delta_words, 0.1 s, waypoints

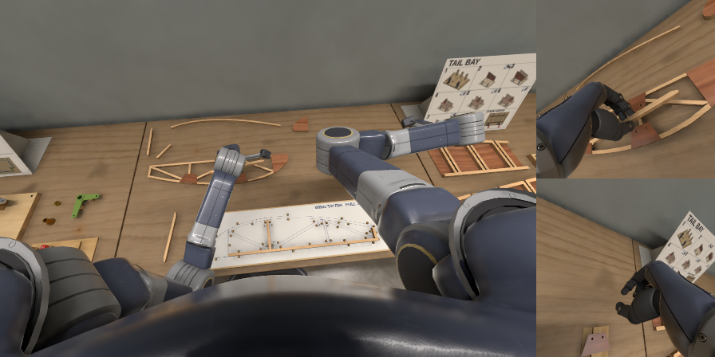R 476 564 419, 0 100 0, 33 0 94, 6, tips 15 32 124, 16 62 126, 6 44 75, -10 40 66, -21 39 60. L -114 637 378, 0 100 1, 26 1 -96, 4, tips 15 -38 125, 24 -56 125, 6 -57 125, -10 -43 56, -22 -42 51. Base. Head -6 63. Camera 716, 0 89 45, 100 0 0

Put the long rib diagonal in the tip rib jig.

R right 0 cw 1 open 1t500500500i500499500m500500500r500500500l500500500 L right 29 down 1 near 31 tipnear 1 ccw 2 close 4t501491497i499504499m500503498r500500500l501501501 B501500500 E500498
